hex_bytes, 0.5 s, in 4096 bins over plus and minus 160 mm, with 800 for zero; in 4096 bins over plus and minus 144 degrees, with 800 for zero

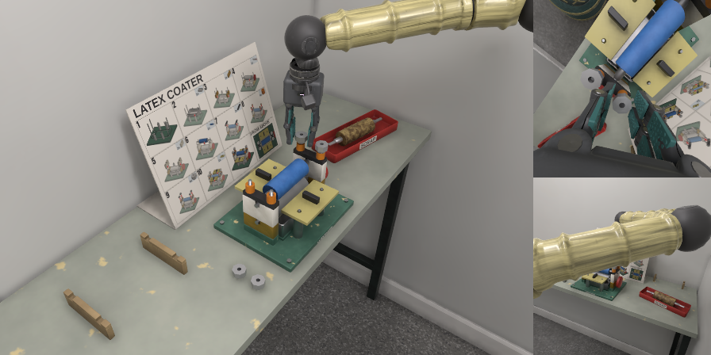R 80 617 914, 0 100 0, -98 0 22, 34. Base. Camera 792, 0 63 77, 100 0 0

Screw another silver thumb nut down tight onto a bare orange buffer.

80C8037FA7FC7FF4F5B18800800800
